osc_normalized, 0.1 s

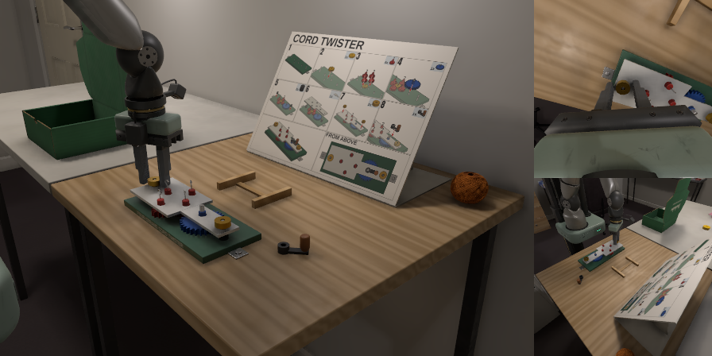R 415 45 46, 0 0 -100, 45 -89 0, 35. Camera 49 -727 383, 59 72 -38, 77 -64 -2

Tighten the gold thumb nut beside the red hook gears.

[0.000, 0.000, 0.000, 0.000, 0.001, 0.050, 0.28]
